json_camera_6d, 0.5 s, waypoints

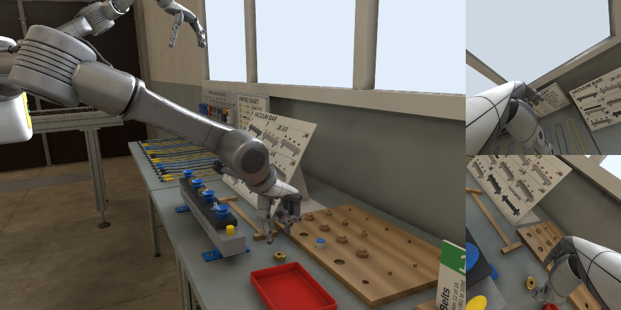R 102 173 785, 5 97 24, 75 -19 63, 26, tips 14 21 134, 16 80 136, 7 47 80, -11 43 71. L -163 -405 1278, 4 97 24, -84 17 -51, 104, tips 9 10 133, 25 -112 135, 6 -113 135, -11 -113 131. Camera 415, -5 -97 -24
{"right": {"position": [0.102, 0.173, 0.785], "rotation": [-0.657, -0.145, 0.740, 0.752, -0.194, 0.629], "gripper": 0.026, "thumb": [0.014, 0.021, 0.134], "index": [0.016, 0.080, 0.136], "middle": [0.007, 0.047, 0.080], "ring": [-0.011, 0.043, 0.071]}, "left": {"position": [-0.163, -0.405, 1.278], "rotation": [0.539, 0.181, -0.822, -0.841, 0.168, -0.515], "gripper": 0.104, "thumb": [0.009, 0.010, 0.133], "index": [0.025, -0.112, 0.135], "middle": [0.006, -0.113, 0.135], "ring": [-0.011, -0.113, 0.131]}}

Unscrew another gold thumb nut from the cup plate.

{"right": {"position": [0.093, 0.110, 0.778], "rotation": [-0.584, -0.163, 0.795, 0.810, -0.177, 0.559], "gripper": 0.026, "thumb": [0.014, 0.021, 0.134], "index": [0.016, 0.080, 0.136], "middle": [0.007, 0.047, 0.080], "ring": [-0.011, 0.044, 0.071]}, "left": {"position": [-0.163, -0.405, 1.278], "rotation": [0.539, 0.181, -0.822, -0.841, 0.168, -0.515], "gripper": 0.104, "thumb": [0.009, 0.010, 0.133], "index": [0.025, -0.112, 0.135], "middle": [0.006, -0.113, 0.135], "ring": [-0.011, -0.113, 0.131]}}
